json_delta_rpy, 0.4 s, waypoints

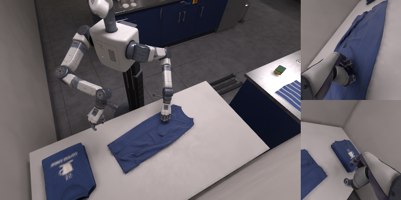R 526 161 257, 8 -1 -100, 99 -12 9, 29, tips 15 16 124, 15 77 126, 7 43 74, -10 41 66, -21 39 60. L 153 450 22, 7 2 -100, -94 -34 -7, 20, tips 15 -31 124, 21 -66 125, 4 -65 125, -13 -62 122, -28 -65 109. Base. Camera 790 669 1183, -52 -27 -81, -47 88 0

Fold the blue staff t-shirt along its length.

{"right": {"thumb": {"thumb_x": 0.1, "thumb_y": 0.5, "thumb_z": 0.0}, "index": {"index_x": 0.0, "index_y": 0.2, "index_z": 0.0}, "middle": {"middle_x": 0.0, "middle_y": 0.4, "middle_z": -0.7}, "ring": {"ring_x": 0.0, "ring_y": 0.0, "ring_z": 0.2}, "little": {"little_x": 0.2, "little_y": 0.0, "little_z": 0.0}}, "left": {"position": {"x": -1.8, "y": -0.6, "z": -0.5}, "rotation": {"roll": -0.1, "pitch": 0.0, "yaw": 0.0}, "grip": 0.02, "thumb": {"thumb_x": 1.0, "thumb_y": -12.0, "thumb_z": -3.0}, "index": {"index_x": 0.0, "index_y": 7.6, "index_z": -1.7}, "middle": {"middle_x": 0.0, "middle_y": 5.5, "middle_z": -1.1}, "ring": {"ring_x": 0.0, "ring_y": 3.2, "ring_z": 0.0}, "little": {"little_x": -0.1, "little_y": 3.5, "little_z": 0.0}}}
